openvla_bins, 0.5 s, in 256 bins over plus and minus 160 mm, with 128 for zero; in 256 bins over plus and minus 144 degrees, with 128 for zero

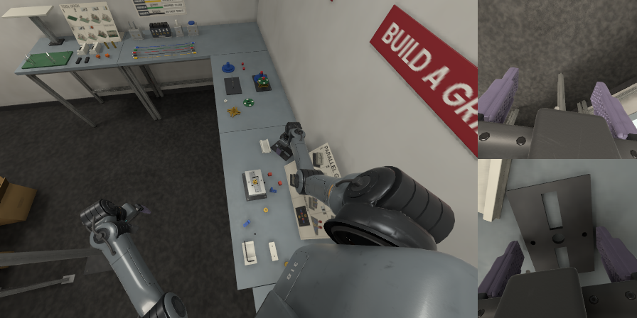R 293 -71 1047, 0 45 89, 74 -60 30, 94. L -440 266 689, 0 45 89, 64 -69 35, 94. Base. Camera 1792, 0 -45 -89

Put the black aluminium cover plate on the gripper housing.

129 132 136 128 128 128 255 128 128 128 128 128 128 255 128 128 128
